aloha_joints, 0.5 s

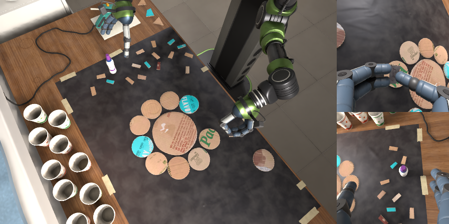R joints -5 8 117 45 -90 96, 576 -82 184, 50 14 -85, 8 -99 -11, 126, tips 0 -75 145, 12 74 146, -12 74 146. L joints 47 -21 128 52 -69 92, 407 418 104, 48 26 -84, 81 -51 30, 6, tips 0 13 128, 12 -11 130, -12 -11 130. Torso joints 578. Camera 724 467 831, -23 -30 -93, -84 55 3
[0.825, -0.371, 2.237, 0.909, -1.207, 1.605, 0.05, 0.000, 0.013, 0.128, 0.012, -0.011, 0.130, -0.012, -0.011, 0.130, -0.096, 0.134, 2.045, 0.785, -1.573, 1.671, 1.00, 0.000, -0.075, 0.145, 0.012, 0.074, 0.146, -0.012, 0.074, 0.146, 0.578]

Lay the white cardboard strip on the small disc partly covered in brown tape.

[1.180, -0.355, 2.161, 0.918, -1.250, 1.480, 0.04, 0.000, 0.012, 0.128, 0.012, -0.010, 0.130, -0.012, -0.011, 0.130, -0.096, 0.134, 2.045, 0.785, -1.573, 1.671, 1.00, 0.000, -0.075, 0.145, 0.012, 0.074, 0.146, -0.012, 0.074, 0.146, 0.577]
